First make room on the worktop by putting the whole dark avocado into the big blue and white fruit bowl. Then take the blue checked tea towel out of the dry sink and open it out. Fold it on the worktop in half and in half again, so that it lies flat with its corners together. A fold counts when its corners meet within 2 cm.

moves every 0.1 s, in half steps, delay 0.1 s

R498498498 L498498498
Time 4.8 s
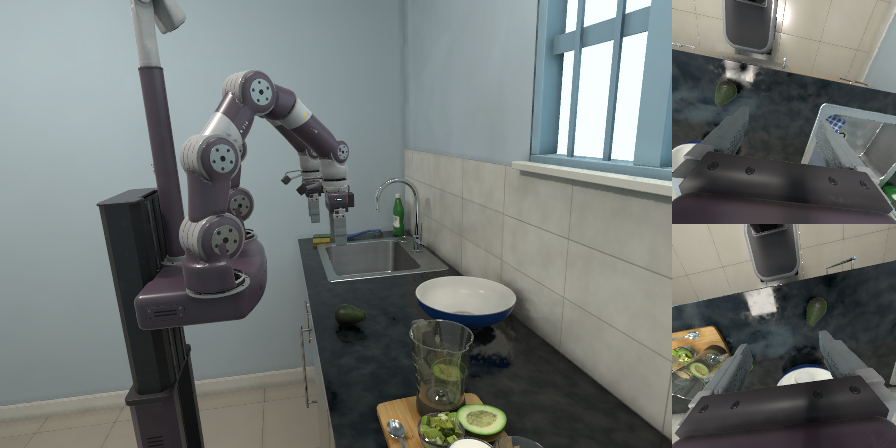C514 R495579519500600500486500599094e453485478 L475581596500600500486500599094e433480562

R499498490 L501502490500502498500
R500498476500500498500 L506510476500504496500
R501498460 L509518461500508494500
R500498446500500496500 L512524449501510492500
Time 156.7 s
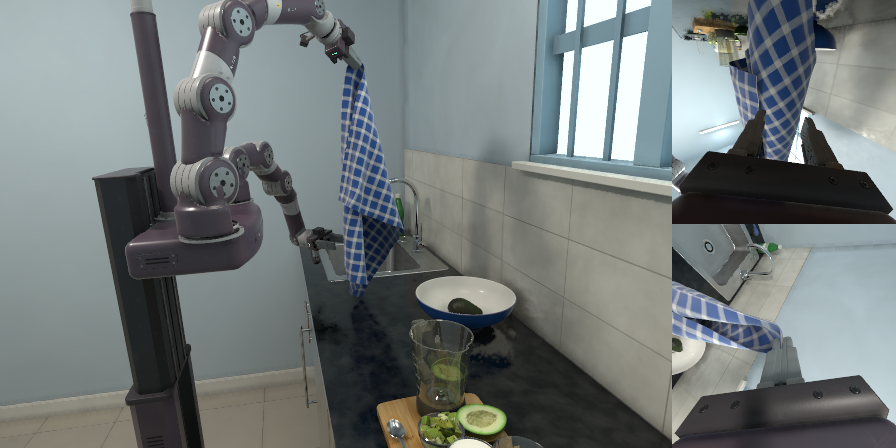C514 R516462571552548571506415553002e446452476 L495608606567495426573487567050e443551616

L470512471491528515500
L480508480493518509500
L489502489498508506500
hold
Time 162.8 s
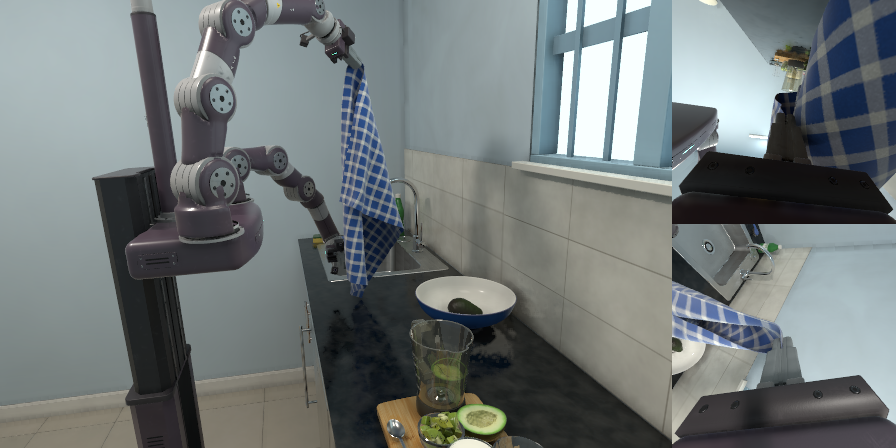C514 R516462571552548571506415553002e446452476 L500617577521510403598500521002e463555603

hold
hold
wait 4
R497498486502502502500 L496490504504500500500
R496496476502504504500 L495482512506498499500
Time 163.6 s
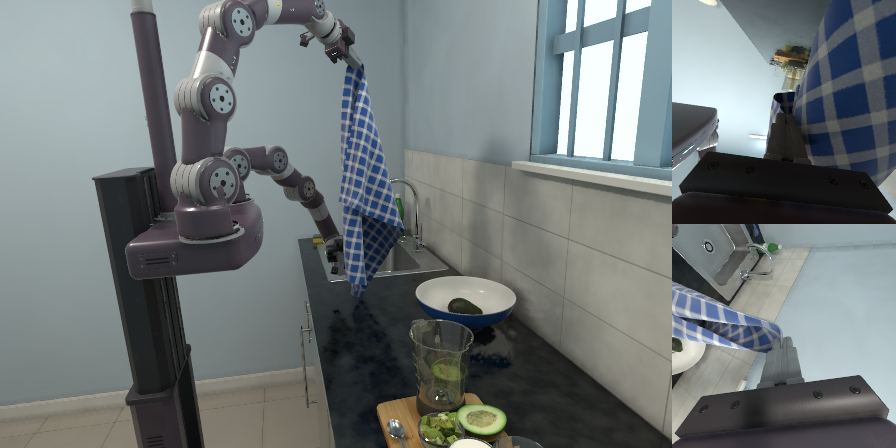C514 R516462571552548571506415553002e446452476 L500617577521510403598500521002e463555603

R495492463503506506500 L496476520510498497500
R494490451505508508500 L496470526512498497500
R497492442505510510500 L495462536516496495500
R499494436505512512500 L496456544519496494500
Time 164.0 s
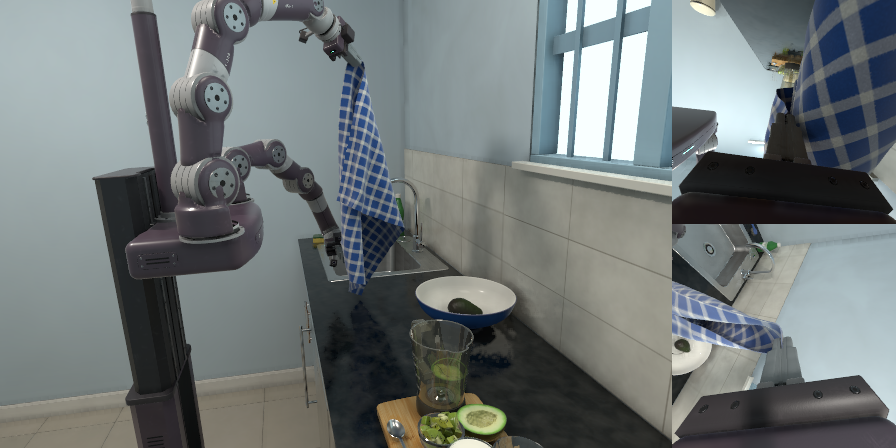C514 R515461564553549570512414550002e443451471 L500613581523517404597497522002e462547606

R499496434505514514500 L496452546519496494500
R499496436505514512500 L498450544520496496500
R501496436507514513500 L499448542520496496500
R505498438507514513500 L499448542518496496500
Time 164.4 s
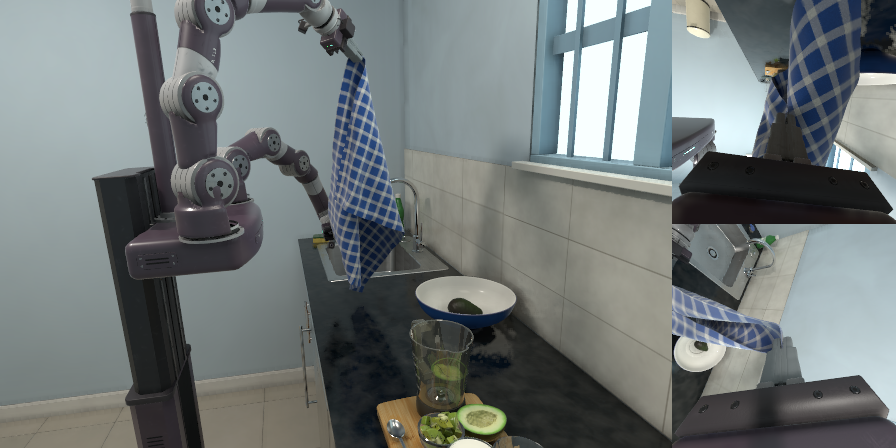C514 R516461551554551567525414545002e438449463 L500603591527530409596489525002e459532610

R507500438505512512500 L497448542516496495500
R507502442503512510500 L497448540516496495500
R507506444503512510500 L497446540516496495500
R504508446505512510500e481492484 L497446538516496495500
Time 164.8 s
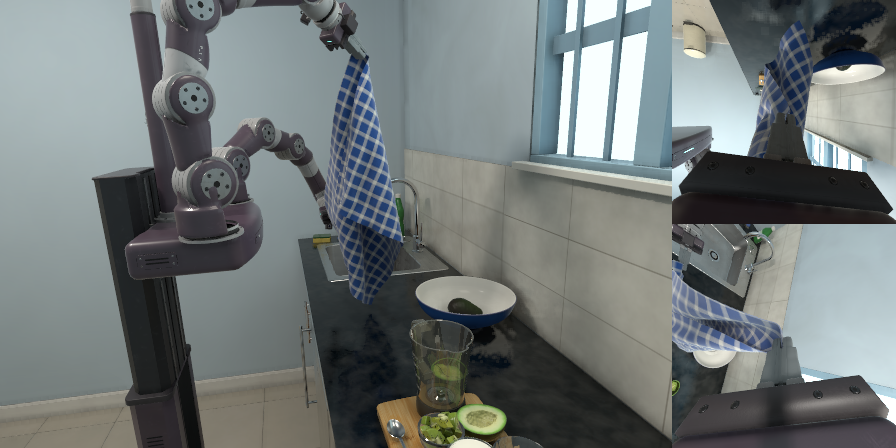C514 R517461538556552564537415538002e433449458 L499592601532541415595482527002e456518611

R504508448505512510500e481492486 L499444538516498495500
R506510448505510510500e485494491 L501444536516498495500
R506512448505510510500 L503444534514496495500e485462491
R506514450505512512500 L503442534514496495500
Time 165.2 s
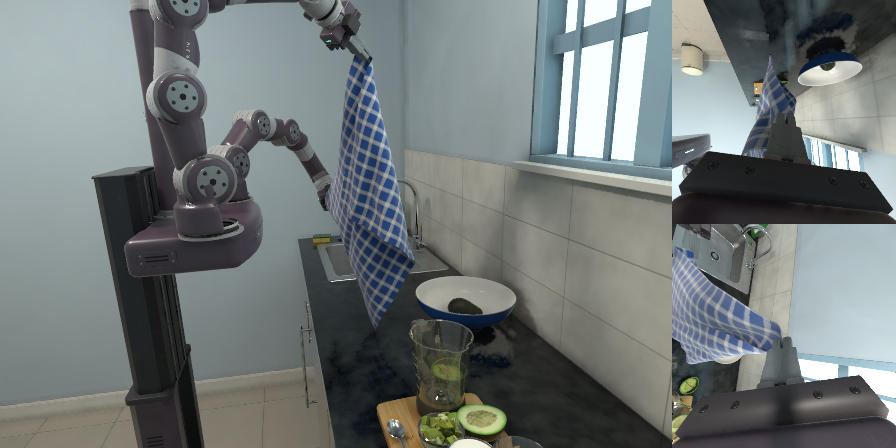C514 R519463527557554562546417531002e429447455 L499580610536551421593476527002e452506611

R506514450505512512500 L503442536516496495500
R506516452505512510500 L505442539517496493500
R508526452505512510500 L505444539519496494500
R510532453505512512500 L507444537518494496500
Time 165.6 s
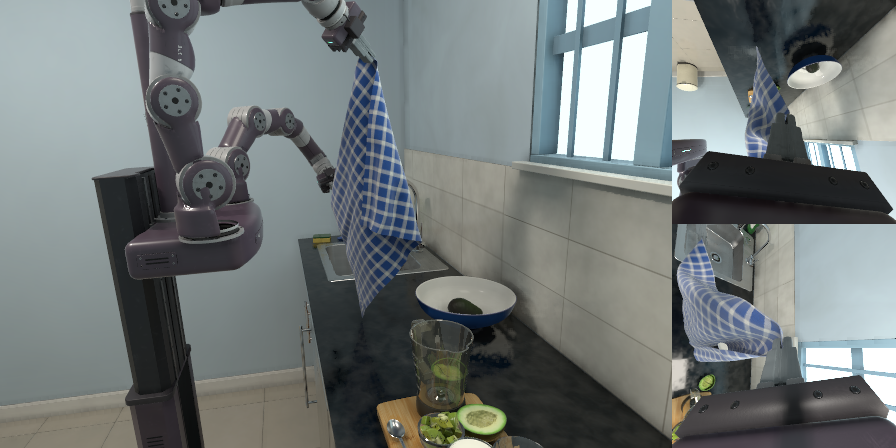C514 R521467517557557560556420523002e426449454 L501568619540558429591469526002e449498609

R512540453505512512500 L509442539518494496500
R512544455505514512500 L509442537519496494500
R514550457505514512500 L507438537519496494500
R511552461505512512500 L505438533518496496500
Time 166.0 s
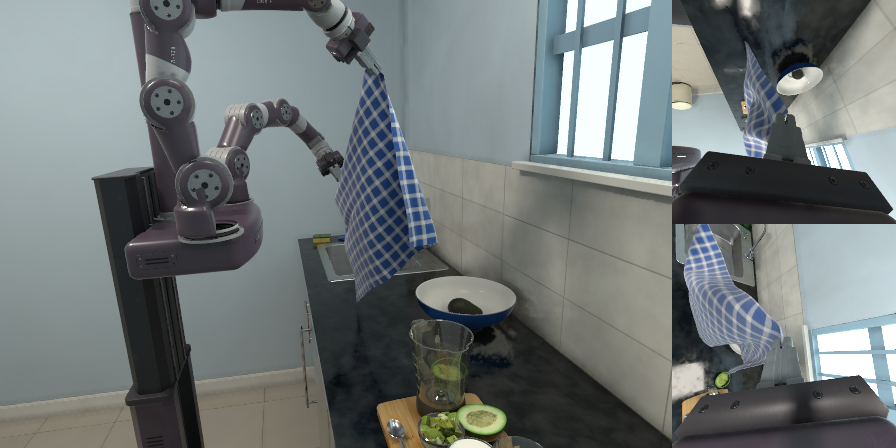C514 R524476507557559557565425514002e425449455 L503555628545566440589462525002e447490607

R509554465505512512500 L508438527519494494500
R509554469505514512500 L510440521519494494500
R508554471505514510500 L511444517518496496500
R508556473505512510500 L511446515518496496500
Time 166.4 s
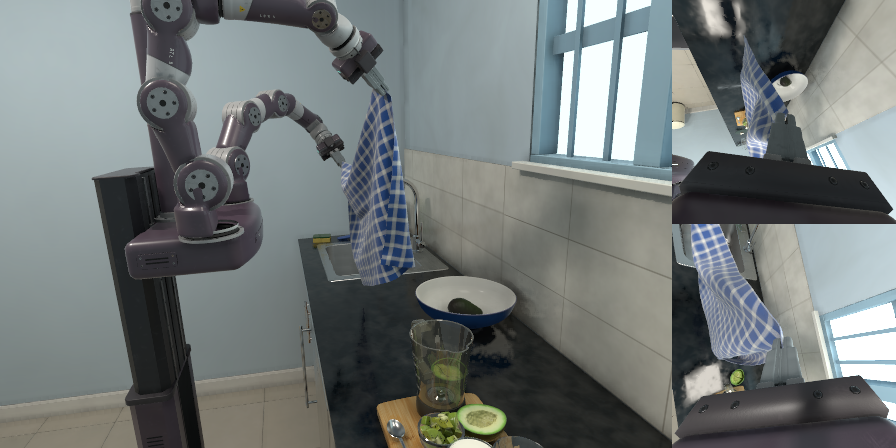C514 R526488500556562554572431504002e426450455 L505542635550572452586455522002e445484604

R508560477505512512500 L511446513519494494500
R508564479507512513500 L511446513519494494500
R508566481507512511500 L509446511519496494500
R507566483505512510500 L509448511518496496500
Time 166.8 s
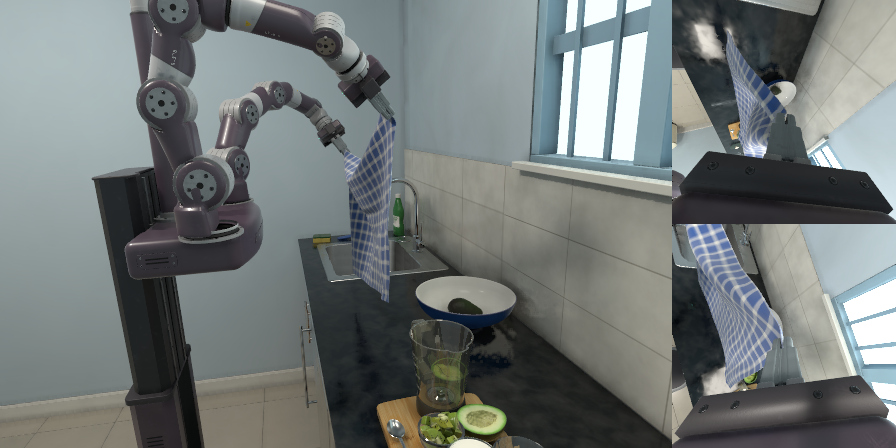C514 R529502496555565552578438494002e430451456 L508531639554576464584449519002e444477600

R507558487503510510500 L507454507516496495500
R505550488503508508500 L506464502512496495500
R503538492503508506500 L506470500510498497500
R500524494504506504500 L504478500506498499500
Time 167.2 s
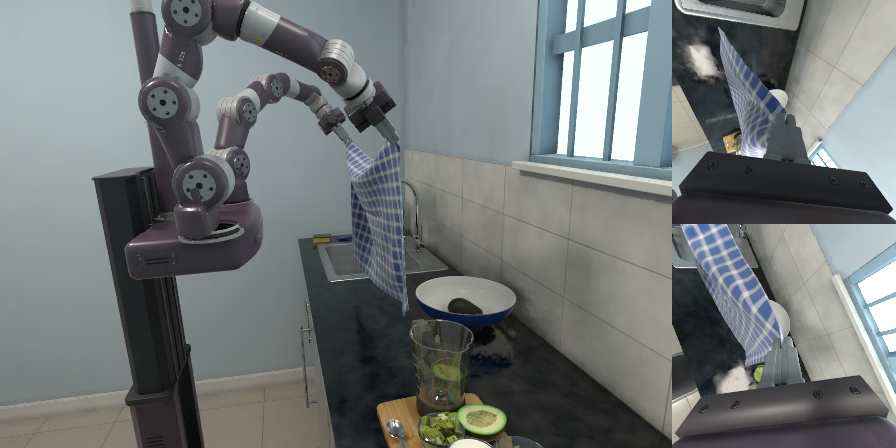C514 R531515493554567550582444486002e435452457 L510521641558578475581444515002e443473596

R498512496 L500488498
L498496496502500498500
hold
hold
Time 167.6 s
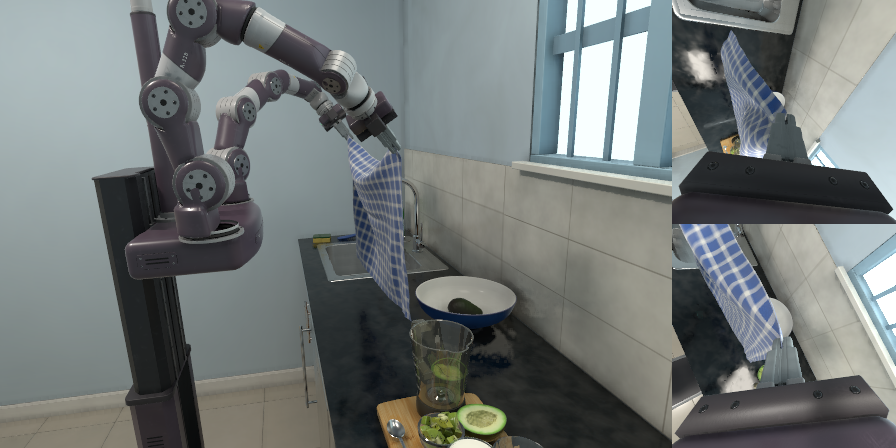C514 R531519493554568550583446483002e437453457 L511519641559578478581443514002e443472594

R498498496
hold
hold
hold
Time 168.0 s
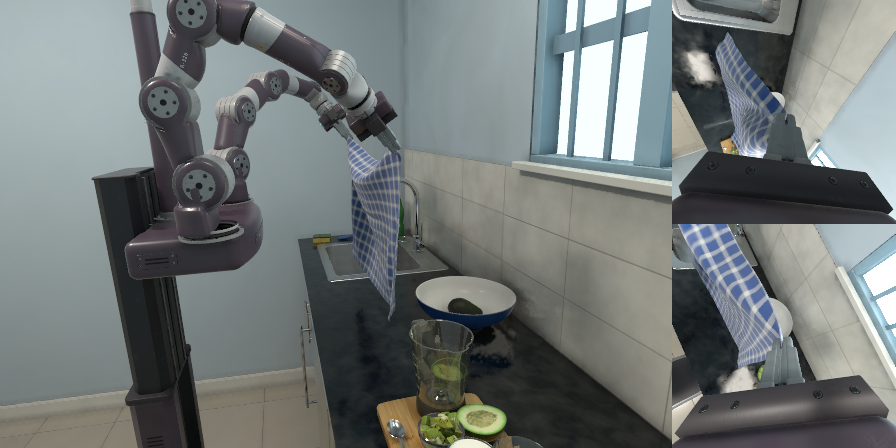C514 R531519493554568550583446483002e437453457 L511519641559578478581443513002e443472594

L496496498
hold
hold
hold
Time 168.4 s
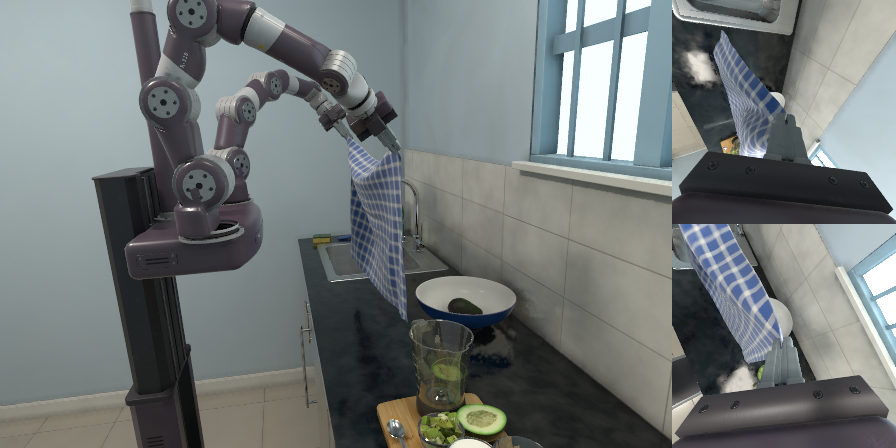C514 R531519493554568550583446483002e437453457 L511519641559578478581443513002e443472594

hold
hold
hold
hold
